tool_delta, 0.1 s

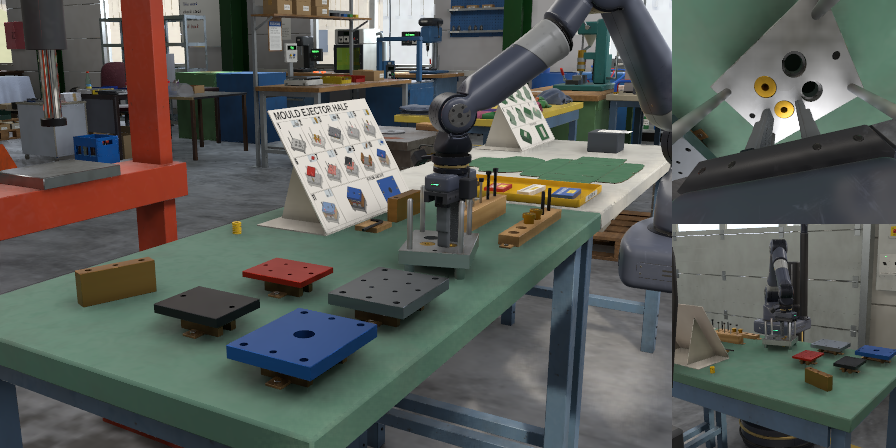R 202 340 1299, 0 100 0, 59 0 80, 34. Base. Camera 1252, 0 23 97, 100 1 0

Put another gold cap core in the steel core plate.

R500501500500500500508 B500500500
